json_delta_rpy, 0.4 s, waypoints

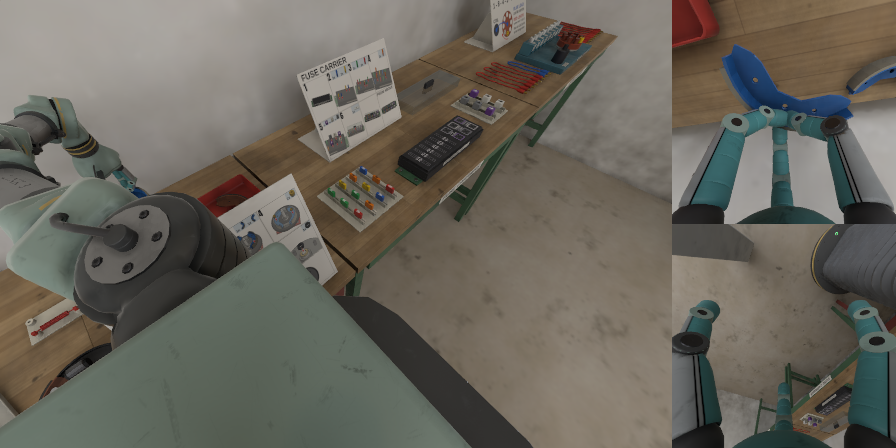R 362 -404 458, 0 0 -100, 0 100 0, 142, tips 0 -82 147, 71 41 147, -71 41 147. L -19 841 124, 2 13 -99, -93 -36 -6, 1, tips 0 7 144, 7 1 140, -7 -10 145. Base. Head 48 54. Camera 71 57 677, 39 44 -81, 74 -67 0

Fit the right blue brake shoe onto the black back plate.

{"right": {"position": {"x": -0.4, "y": -0.6, "z": 0.1}}, "left": {"position": {"x": 11.5, "y": -62.9, "z": 27.0}, "rotation": {"roll": -1.4, "pitch": 0.3, "yaw": -14.3}, "grip": 0.18, "thumb": {"thumb_x": 0.0, "thumb_y": -23.3, "thumb_z": -17.2}, "index": {"index_x": -25.0, "index_y": 5.0, "index_z": -18.0}, "middle": {"middle_x": 26.1, "middle_y": 28.9, "middle_z": -30.0}}, "base": {"forward": 0.2, "left": 0.0, "turn_left": 0.0}}
